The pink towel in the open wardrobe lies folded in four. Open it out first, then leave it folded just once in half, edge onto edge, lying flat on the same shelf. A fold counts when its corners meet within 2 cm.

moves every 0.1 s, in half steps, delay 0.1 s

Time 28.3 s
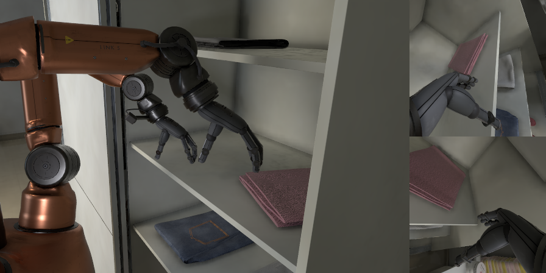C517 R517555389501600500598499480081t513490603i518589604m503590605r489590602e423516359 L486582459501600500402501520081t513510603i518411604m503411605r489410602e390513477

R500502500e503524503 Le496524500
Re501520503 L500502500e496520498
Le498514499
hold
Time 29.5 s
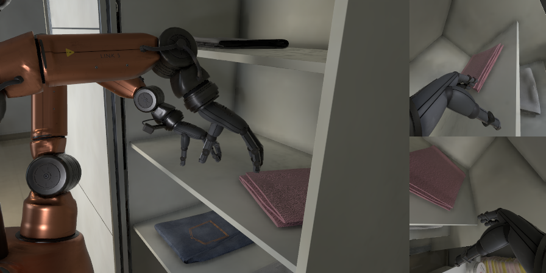C517 R517556389501600500598499480081t513490603i518589604m503590605r489590602e424522360 L506582455527596491406528518081t513510603i518411604m503410605r489410602e398518478

L584500482488500462500
L585500480490500463500
L583504484491500470500
L581506489494502478500
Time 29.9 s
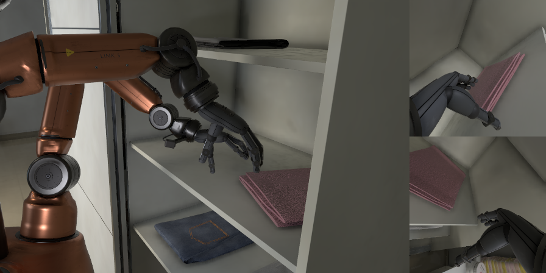C517 R517556389501600500598499480081t513490603i518589604m503590605r489590602e424522360 L525582451551585485417553515081t513510603i518411604m503410605r489410602e414519479

L579508493501508498500
L576510496509512519500
L567510501512512527500
L561510505513508525500
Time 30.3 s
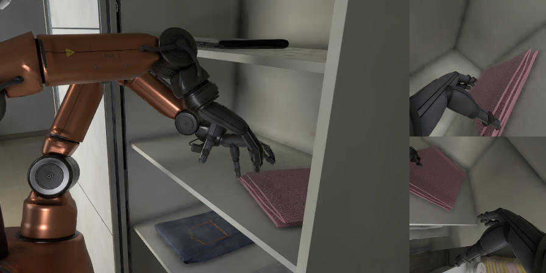C517 R517556389501600500598499480081t513490603i518589604m503590605r489590602e424522360 L542584449547587483416550522081t513510603i518411604m503410605r489410602e431523480

L561510509513508525500e568554538
L567510505514512528500
L572512505513514530500
L575512504515514531500
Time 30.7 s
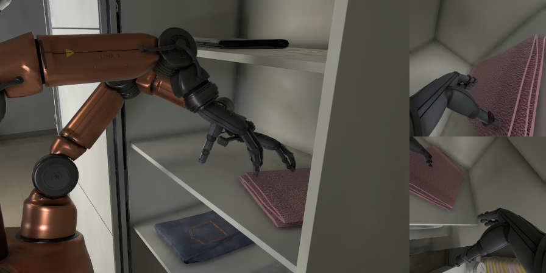C517 R517556389501600500598499480081t513490603i518589604m503590605r489590602e424522360 L555587451527596490410529532081t513510603i518411604m503410605r489410602e446534487

L566512503513512530500
L552508501510508522500
L540506502508506517500
L539504502509506515500
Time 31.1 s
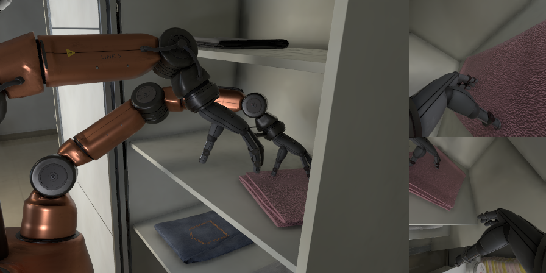C517 R517556389501600500598499480081t513490603i518589604m503590605r489590602e424522360 L568589452507600496409508541081t513510603i518411604m503410605r489410602e466550482

L529506499508506512500
L513504499
hold
hold
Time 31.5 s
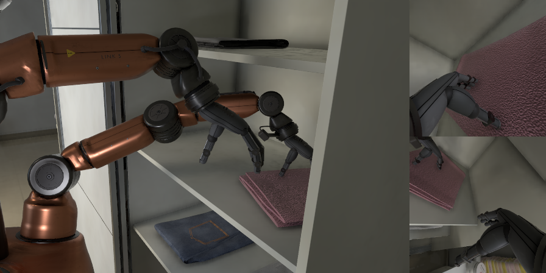C517 R517556389501600500598499480081t513490603i518589604m503590605r489590602e424522360 L572591452500600500410500545081t513510603i518411604m503411605r489410602e477561470

hold
hold
hold
L499496502
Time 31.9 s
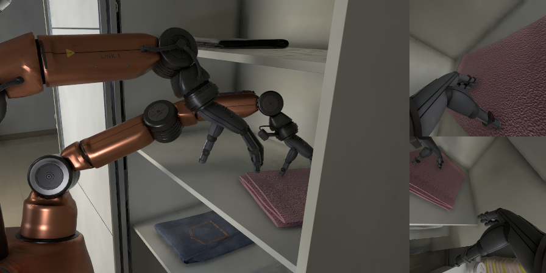C517 R517556389501600500598499480081t513490603i518589604m503590605r489590602e424522360 L572590452500600500410500544081t513510603i518411604m503410605r489410602e477561470

hold
hold
hold
L500516500
L500534500
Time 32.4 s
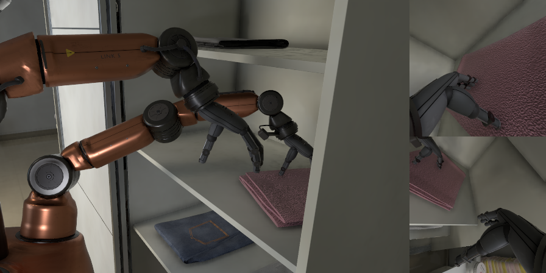C517 R517556389501600500598499480081t513490603i518589604m503590605r489590602e424522360 L572590452500600500410500544081t513510603i518411604m503410605r489410602e477561470

L498534499
L497530501
L500530500500500504500
hold
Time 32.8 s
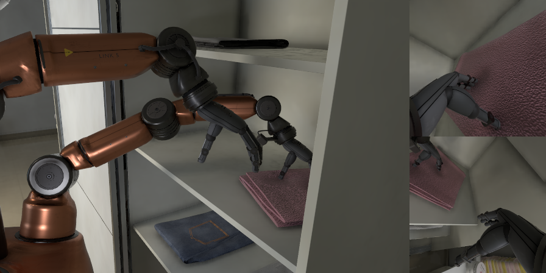C517 R517556389501600500598499480081t513490603i518589604m503590605r489590602e424522360 L572593452502600500410502544081t512510603i517410604m503410605r489410602e475560473

hold
L502536501t502500500m501501501
L502544501
L501550503
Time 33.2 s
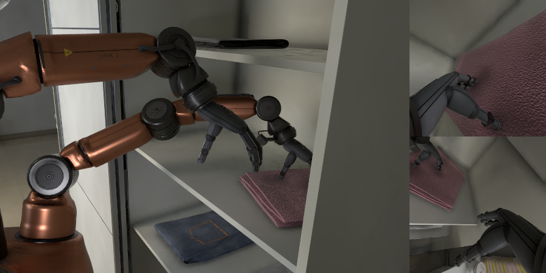C517 R516556389501600500598499480081t513490603i518589604m503590605r489590602e424522360 L572593452502600500410502544081t512511603i517411604m503410605r489410602e476560473

L501556503
L501556503t503499501m501501502
L501556503
L506504501500500500500t504496502i501504502m501505502r500503500
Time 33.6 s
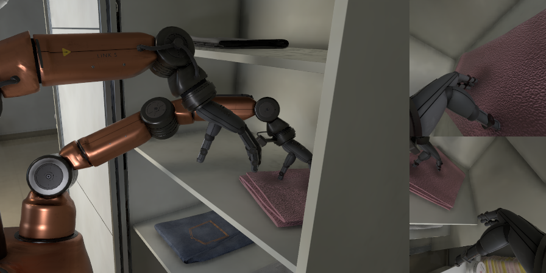C517 R516555389501600500598499480081t513490603i518589604m503590605r489590602e424522360 L572594452503600500410503543081t511511603i517410604m503410605r489410602e475560474

Lt504495502
Lt504495502i501505502m501505501
Lm500503500
Lt503493502
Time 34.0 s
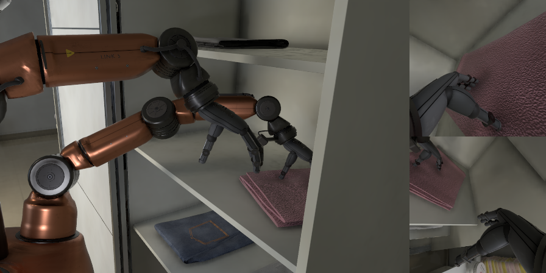C517 R517556389501600500598499480081t513490603i518589604m503590605r489590602e424522360 L573593452504600500410504543081t513512603i518413605m504413606r490413602e475559474

L502514501t503495502i500499500m500500501r500497500
L502518501501502507500m500500501
L498520499500498509500i499498499m500499500
L488520493501486507500
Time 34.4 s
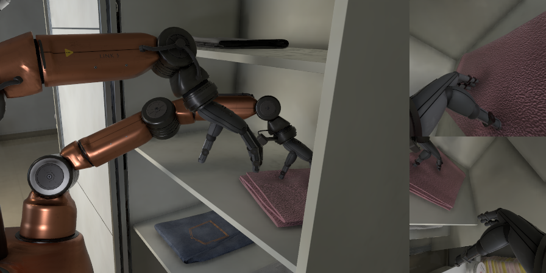C517 R517556389501600500598499480081t513490603i518589604m503590605r489590602e424522360 L572593452502600500410502544081t514511603i519412605m504412606r489410602e476560473

L476520490502472505500
L466520487500466504500t504497501
L463520486500464504500m500504501
L463520486500462504500t506500500
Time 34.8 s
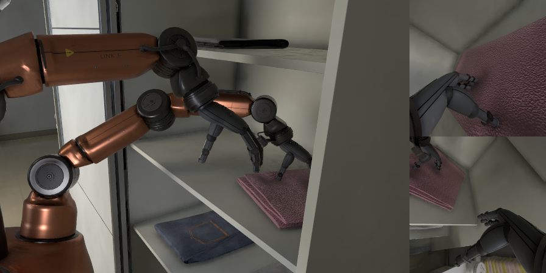C517 R517556389501600500598499480081t513490603i518589604m503590605r489590602e424522360 L570593450501600500405501531081t510508604i518409603m504408605r490410602e471552475

L463520486500462504500t507501500i500503501m499505501
L463520484500462504500t508502500m499506502
L465518485500462504500t508503500i500504502m499507502r500501500
L466518483500462504500t508503500
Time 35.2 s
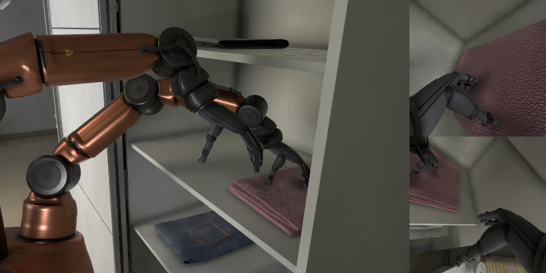C517 R517556389501600500598499480081t513490603i518589604m503590605r489590602e424522360 L562593447501600500400501502081t510507604i518409603m504407604r490409602e464542472

L468520484501462503500t507503499m499508501
L468520484501462503500t507503499i500504501
L468518484500462504500t506504499i500504501m499508502
L470518483500460504500t506503499
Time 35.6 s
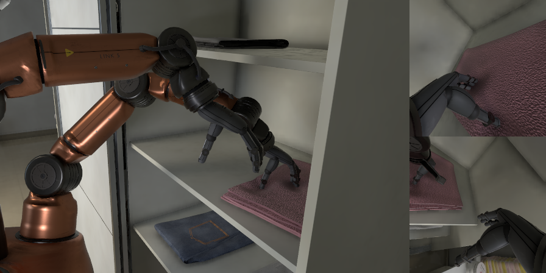C517 R517556389501600500598499480081t513490603i518589604m503590605r489590602e424522360 L556593444501600500403501476081t513509604i518411604m504409605r490410602e459536466

L471518481503460503500
L471518481503462503500t504502499e505500474
L474518480500462504500
L476516481498462504500t503501499i500504501
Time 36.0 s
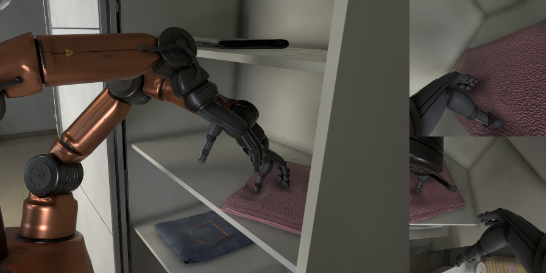C517 R517556389501600500598499480081t513490603i518589604m503590605r489590602e424522360 L550593440501600501413501451081t515510603i518412604m504410605r490410602e458534460

L476516481500460504500i500505501
L476516479500460504500i500506501m498506501
L478516480501462503500t504500500
L478516480499462502500i499506502
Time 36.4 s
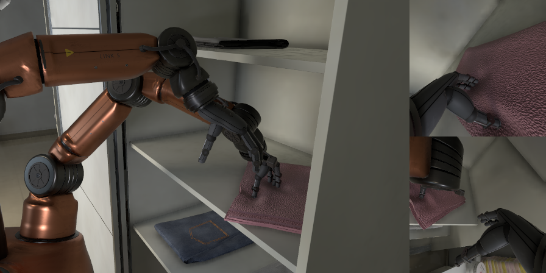C517 R517556389501600500598499480081t513490603i518589604m503590605r489590602e424522360 L546593437500600500430501429081t514510603i518413604m504411605r490410602e460534454

L478516480498462504500i499508502m497505501
L480516480500460504500t505500499m497504501
L482516481500460504500t503500499i499508502
L484516482499462502500t502500499i500508502m498502501
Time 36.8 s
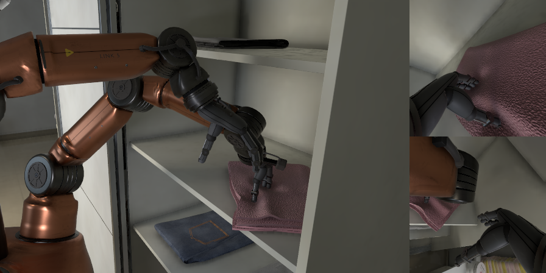C517 R517556389501600500598499480081t513490603i518589604m503590605r489590602e424522360 L542593433500600500451501413081t515509603i517416605m503413605r490410602e462537448

L484516482499462502500t499501500
L484516482498462504500t502501499i500508501m498501500
L486516481498462504500t500500499m498500500
L488516482498462504500t504500500
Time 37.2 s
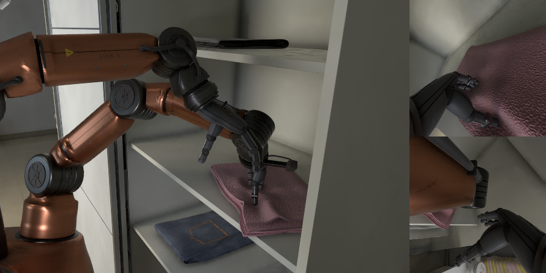C517 R517556389501600500598499480081t513490603i518589604m503590605r489590602e424522360 L539593431501600501476501403080t513508603i518418606m504414606r490410602e465540441

L487516484499462502500t501498500m497498500
L487514484499462502500t504499500
L489514484498464504500t501499500i499507501m497497500
L494516489498478504500t505501500
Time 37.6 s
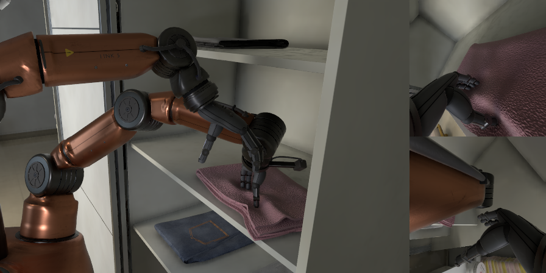C517 R517556389501600500598499480081t513490603i518589604m503590605r489590602e424522360 L537593428500600501502501400077t511506602i518418606m504413605r490410602e468546436

Lt501501500m497496500
Lt505501500
Lt502501500m497496500
Lt505501500m497495500
Lt502501500
Lt505501500m497494499
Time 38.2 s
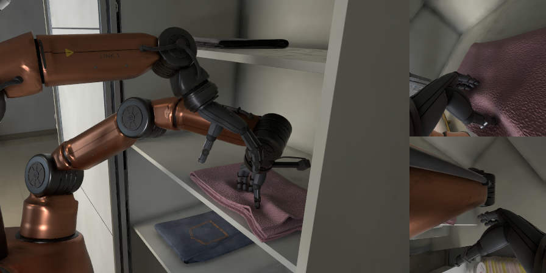C517 R517556389501600500598499480081t513490603i518589604m503590605r489590602e424522360 L537593427500600501511501401077t511505603i518418606m503412606r490410602e470549434

Lt501501500
Lt506502500m497493499
Lt505502500
Lt502501500i499507501
Lt505502500m497493499
hold
Lt502502500
L502516496499494502500t505502499
L504516495499488502500m498494498
L509516495499484502500i498507501
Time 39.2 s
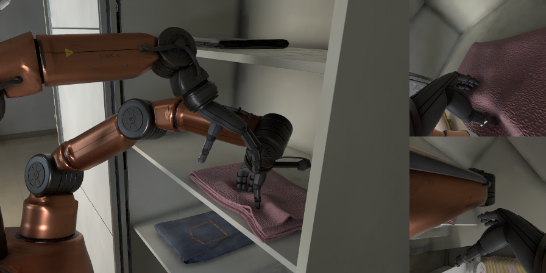C517 R517556389501600500598499480081t513490603i518589604m503590605r489590602e424522360 L537593427499600501514501401078t511505603i518418606m503410606r490410602e470550433

L509514495499484502500t506501500
L506498496497492501500
L504474495497504501500t505500501m500498500
L502464494500516500500t504500500
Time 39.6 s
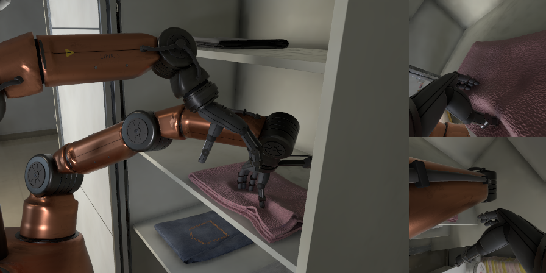C517 R517556389501600500598499480081t513490603i518589604m503590605r489590602e424522360 L538592427499600500520500402081t513506603i516420606m501406604r490410602e473556431

L501468494500526500500t499501500i500503501m502503501
L500480496500532500500t496503500i501492499m502505501
L500488496502536501500t498504501i502488498
L500494496502532501500t498502500i502488497
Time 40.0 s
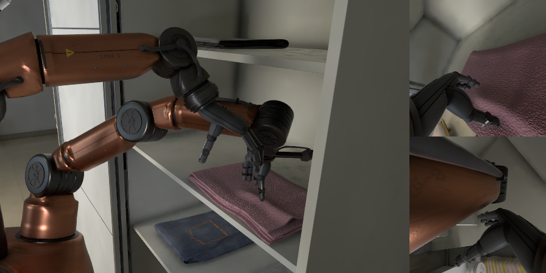C517 R517556389501600500598499480081t513490603i518589604m503590605r489590602e424522360 L538587426499600501500501400081t513509603i516420606m503409605r490410602e470550431

L500496496500520500500t501502500
Lt500501500i500497499
hold
hold
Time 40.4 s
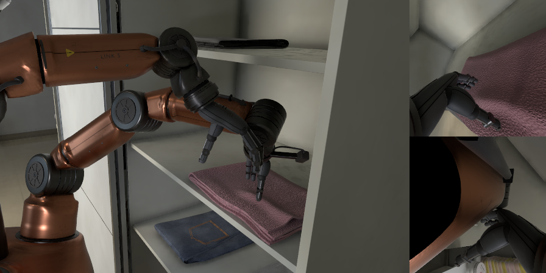C517 R517556389501600500598499480081t513490603i518589604m503590605r489590602e424522360 L539586425499600501488501401081t513511603i518411604m503410605r490410602e467545433

R495500496 Lt500499501i500502501m500502500r500502500
R475498472 Lt500489501i500509501m500511500r500511500
R457494444 L500500500500504500500i500508501m500511500r500506500
R445492430 L500496496500516500500i500506500m500505500r500505500
R443492431 L501494494500528500500t500496500i500502500m500501500r500503500e486476522
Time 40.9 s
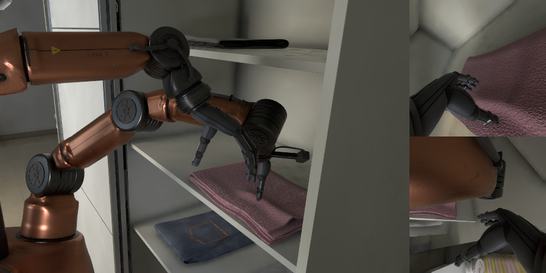C517 R513555383501600500598499480081t513490603i518589604m503590605r489590602e418520355 L539586425499600501487501401071t513502604i518418605m503419605r490418602e467545434

R444494432 L501494494500534500500t500499500i500502500m500501500
R444494432 L502496494498536499500
R443494430 L502494490498538499500t500501500
R447492436 L501494492500538500500
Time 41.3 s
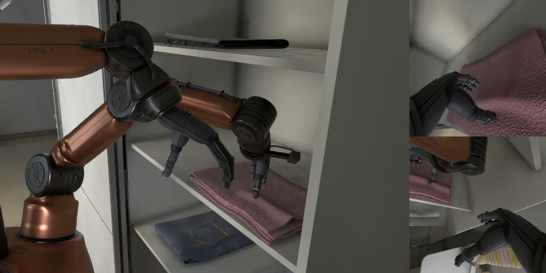C517 R502554370501600500598499480081t513490603i518589604m503590605r489590602e403518347 L539585424499600502467501405066t513499604i517421605m503420605r490421602e463539438

R467494461 L501494492500536500500
L502496494497536501500
L505496493497536501500
R502500501 L503494493500536500500
